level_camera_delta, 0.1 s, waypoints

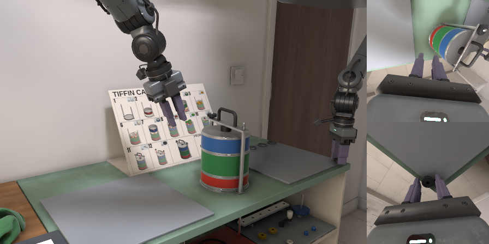R 566 390 1113, 0 100 0, -2 0 100, 38. L -16 191 856, 33 93 18, 81 -37 45, 24. Base. Camera 414, 0 23 97, 100 -1 0

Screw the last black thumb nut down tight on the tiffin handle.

R500500500500500500462 L500500500500500500500 B500500500
